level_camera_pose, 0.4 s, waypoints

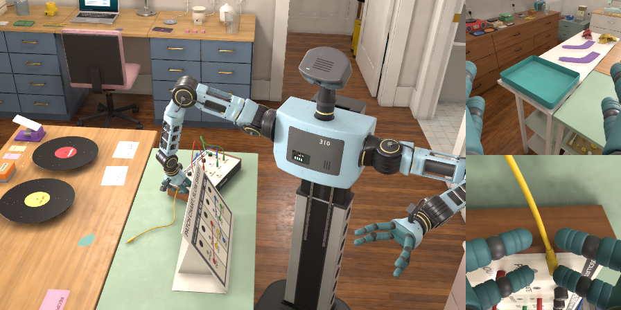R -188 1321 1767, 18 93 32, -87 0 50, 15, tips 19 -16 109, 19 16 109, -19 16 109, -19 -16 109. L 386 903 965, -81 15 -56, -57 0 82, 112, tips 19 66 131, 19 -66 131, -19 -66 131, -19 66 131. Base. Camera 1374, 1 54 84, 100 -2 0
R453830692518593532413500550015t500500500i500500500m500500500r500500500 L596726491419515444443500582112t500500500i500500500m500500500r500500500 B500500500

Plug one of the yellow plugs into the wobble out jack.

R452831692520587545408502538016m500499500r500501500
